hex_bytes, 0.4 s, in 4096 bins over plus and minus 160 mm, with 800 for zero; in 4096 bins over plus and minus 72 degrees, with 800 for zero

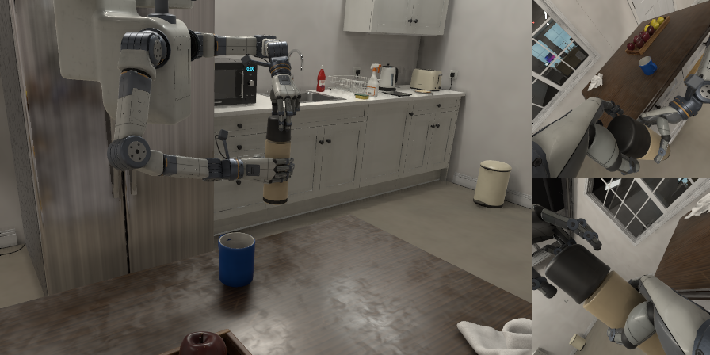R 59 388 1314, 58 6 81, 81 -5 -58, 55, tips 15 13 124, 20 83 125, 4 82 125, -13 84 122, -28 87 108. L 50 269 1299, 0 100 0, -25 0 97, 84, tips 15 3 124, 24 -96 126, 6 -97 125, -10 -40 66, -21 -39 60. Camera 539, 1 32 95, 100 -4 0

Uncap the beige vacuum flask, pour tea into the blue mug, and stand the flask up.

80080080080080080095580080080080080080080080080080080080080080080080080080080080080038B7FF7B0801805834802800838800800800800800800800
